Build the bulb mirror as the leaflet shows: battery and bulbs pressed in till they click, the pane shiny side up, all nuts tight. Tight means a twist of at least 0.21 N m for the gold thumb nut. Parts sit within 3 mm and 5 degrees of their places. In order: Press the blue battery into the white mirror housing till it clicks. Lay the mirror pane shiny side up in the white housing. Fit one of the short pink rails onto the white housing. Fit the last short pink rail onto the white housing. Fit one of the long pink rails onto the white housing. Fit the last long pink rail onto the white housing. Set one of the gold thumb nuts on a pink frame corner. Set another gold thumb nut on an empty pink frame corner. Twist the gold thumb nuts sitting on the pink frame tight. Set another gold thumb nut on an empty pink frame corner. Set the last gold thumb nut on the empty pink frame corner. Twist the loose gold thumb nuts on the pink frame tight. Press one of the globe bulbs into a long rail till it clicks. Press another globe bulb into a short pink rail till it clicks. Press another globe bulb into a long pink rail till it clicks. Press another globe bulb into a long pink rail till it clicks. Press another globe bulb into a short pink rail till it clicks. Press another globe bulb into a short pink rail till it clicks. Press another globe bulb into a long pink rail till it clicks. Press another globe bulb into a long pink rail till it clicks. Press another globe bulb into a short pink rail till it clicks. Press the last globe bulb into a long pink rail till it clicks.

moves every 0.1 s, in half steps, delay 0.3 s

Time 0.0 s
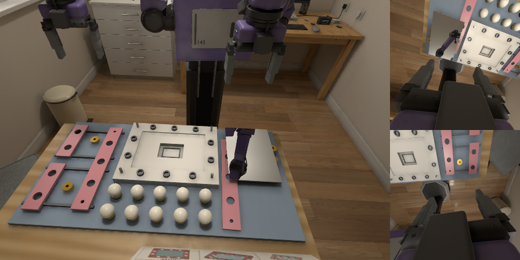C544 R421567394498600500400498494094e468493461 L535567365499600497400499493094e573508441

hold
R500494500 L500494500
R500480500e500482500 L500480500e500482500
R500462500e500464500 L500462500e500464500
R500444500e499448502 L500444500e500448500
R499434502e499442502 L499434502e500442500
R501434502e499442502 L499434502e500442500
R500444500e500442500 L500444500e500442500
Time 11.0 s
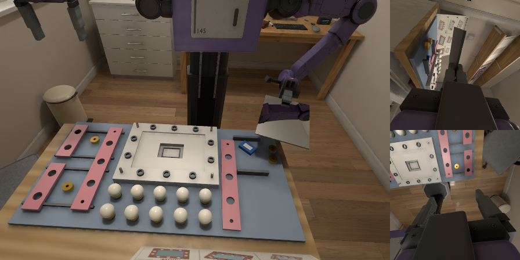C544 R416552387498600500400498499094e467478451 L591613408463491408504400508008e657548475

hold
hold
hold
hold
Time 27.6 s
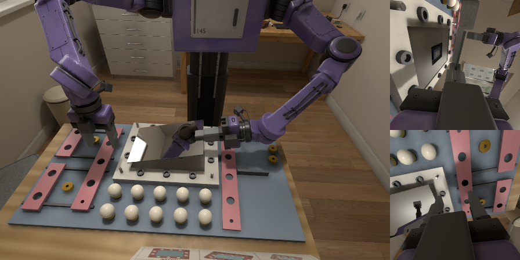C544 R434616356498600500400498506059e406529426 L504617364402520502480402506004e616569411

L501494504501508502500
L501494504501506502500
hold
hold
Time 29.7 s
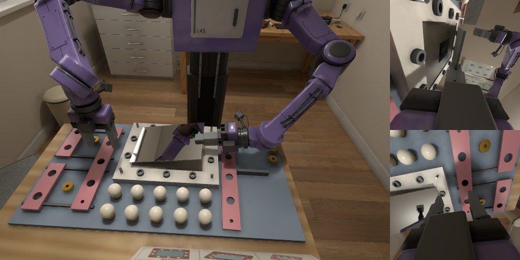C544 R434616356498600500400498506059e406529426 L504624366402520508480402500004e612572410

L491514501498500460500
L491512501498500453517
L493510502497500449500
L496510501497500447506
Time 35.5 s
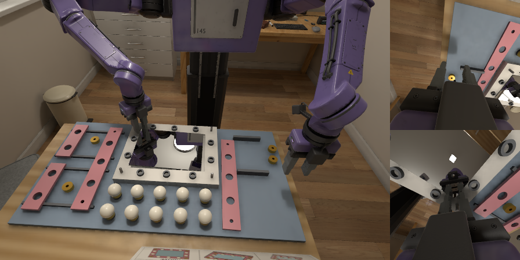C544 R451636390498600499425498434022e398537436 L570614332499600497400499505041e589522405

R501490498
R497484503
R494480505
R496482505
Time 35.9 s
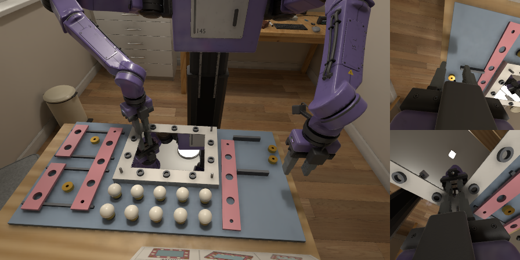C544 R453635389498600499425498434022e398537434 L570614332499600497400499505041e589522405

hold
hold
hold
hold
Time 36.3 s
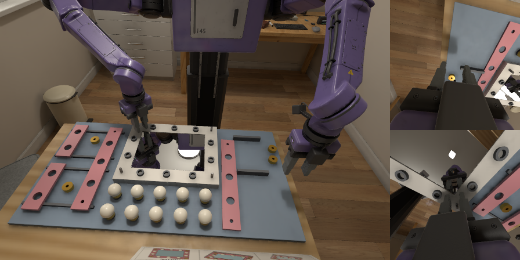C544 R452632389498600499425498434022e397536436 L570614332499600497400499505041e589522405

R496480499
R488462498500504500540
R454460492500516500500e474512553
R418474488500530500500
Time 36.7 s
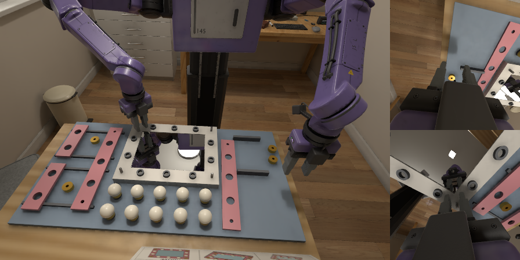C544 R452632390498600499425498434022e397536437 L570614332499600497400499505041e589522405

R384492481500542500500
R366504480500548500500
R358508480500552500500
R355512481502554501500
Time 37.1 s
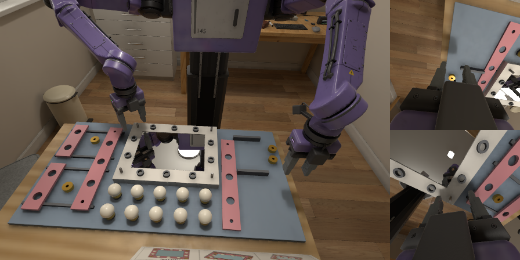C544 R442627388498600499418498444062e393539446 L571614332499600497400499505041e589522405

R355512481502554501500
R355514481501554502500
R354514478499552502500
R360514478499552502500
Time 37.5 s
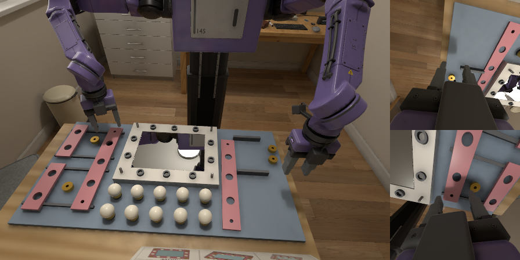C544 R419628385499600500405499469062e389547457 L570614332499600497400499505041e589522405

R389520481499544502500
R425524485499534502500
R461520492
R482512497499510502500
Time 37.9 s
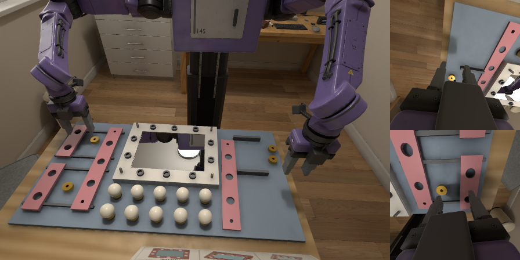C544 R398631382499600500400499497062e389549460 L570614332499600497400499505041e589522405

hold
hold
hold
hold
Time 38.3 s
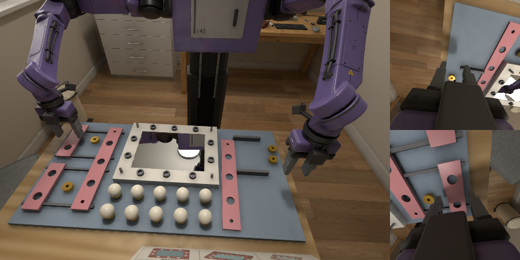C544 R393633381498600500400498506062e389547458 L570614332499600497400499505041e589522405

R503524497
R503544497
R503546497
hold
hold
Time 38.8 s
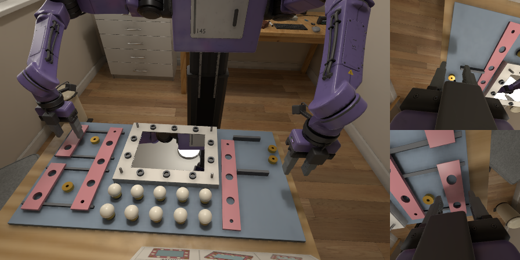C544 R393635381498600500400498506062e389546456 L570614332499600497400499505041e589522405

hold
hold
R500498500500500500476
R500500500
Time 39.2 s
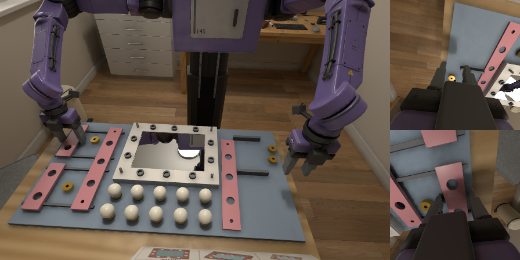C544 R393640380498600500400498506062e390545453 L570614332499600497400499505041e589522405

hold
hold
hold
hold
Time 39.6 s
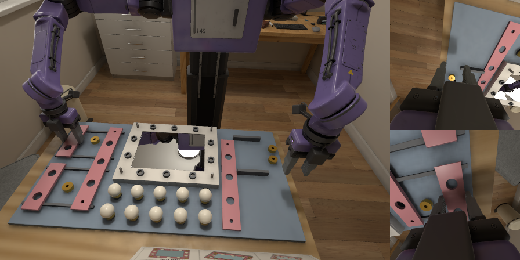C544 R393639381498600500400498506047e390545454 L570614332499600497400499505041e589522405

R509486499
R522472496
R554466487
R585472482e506486475
R612478476e514470454
R625484473e520464441
R630484473e527458433
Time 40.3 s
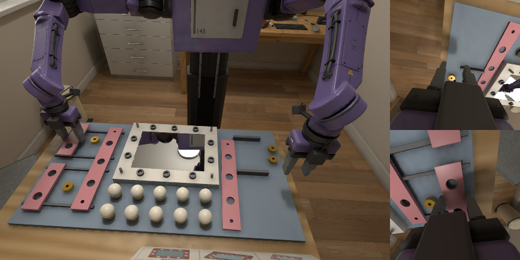C544 R398636380498600500400498506047e390544453 L570614332499600497400499505041e589522405

R627482474e532460428
R625482475e537464428
R624482477e541466429
R622484477e544468430
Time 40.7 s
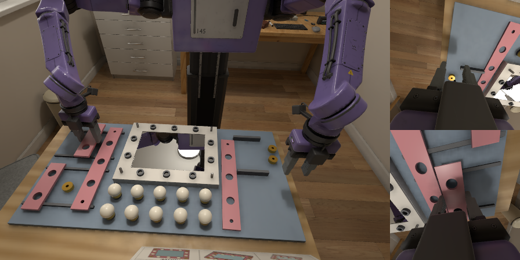C544 R417633375497600500400497506047e394538443 L570615332499600497400499505041e589522405

R616488477
R591500482
R562512488
R531514493
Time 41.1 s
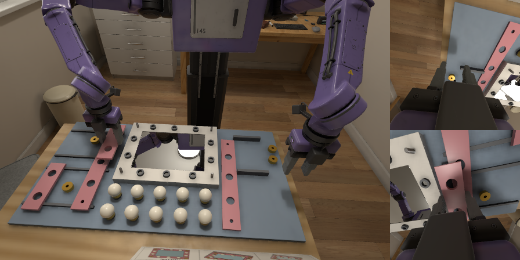C544 R437630372497600500400497506047e401533431 L570614332499600497400499505041e589522405

R511510497
hold
hold
hold
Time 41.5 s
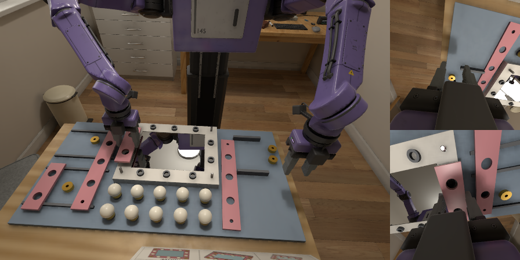C544 R447632370498600501400498506047e406532425 L571615332499600497400499505041e589522405

hold
R501500502
hold
hold
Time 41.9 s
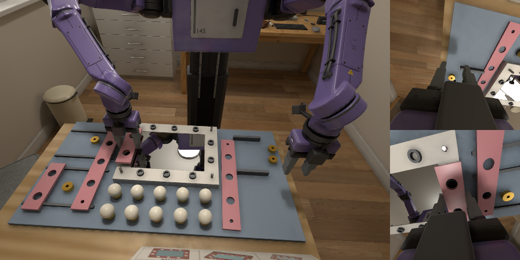C544 R447632370498600500400498506047e406532425 L570614332499600497400499505041e589522405

R501502502
R501506502
R501514502
R499518502
R499520502
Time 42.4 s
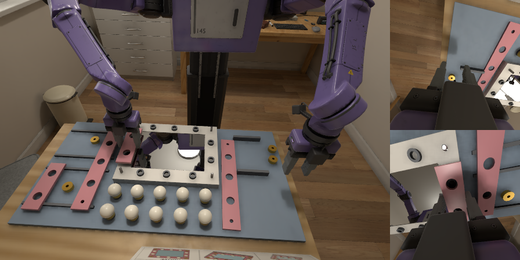C544 R447632370498600500400498506047e406532425 L570614332499600497400499505041e589522405

R498514501
hold
R500502500
hold
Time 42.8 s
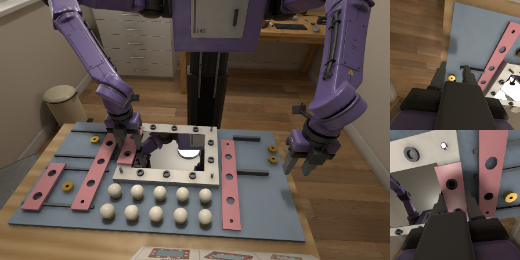C544 R447635370498600501400498506047e406533424 L570614332499600497400499505041e589522405

R500502500
hold
R500502500500500500514
R500502500500500500507
hold
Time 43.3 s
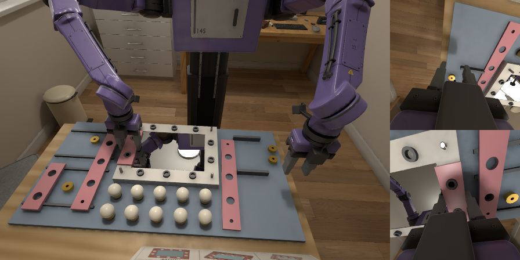C544 R447635370498600500400498506047e406533424 L570614332499600497400499505041e589522405

hold
R500488500
R498470499
R480460490498500499508e485494521
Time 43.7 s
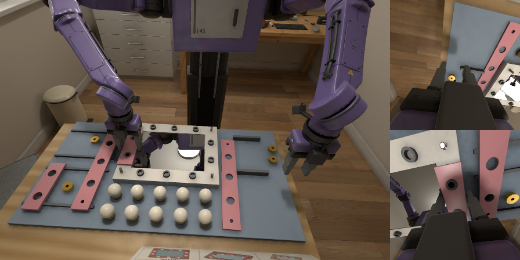C544 R447636370498600500400498506054e407533424 L570614332499600497400499505041e589522405

R452462473496500501500e480502525
R422476455494500500500
R400490442489500501500
R390498435489500501500
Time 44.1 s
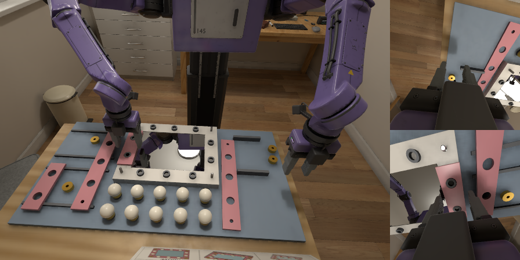C544 R445631369498600499400498506062e405532427 L571614332499600497400499505041e589522405

R387502432487500502500
R384500429487500502500e493524502
R384500427487500502500e497528497
R382498426487500502500
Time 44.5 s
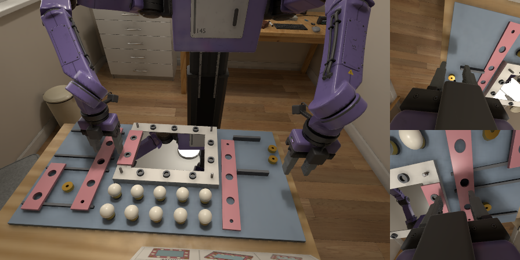C544 R429630359498600494400498506062e402534429 L570614332499600497400499505041e589522405

R384500429487500500500
R384500429487500502500
R385502431487500502500
R402506439487500502500
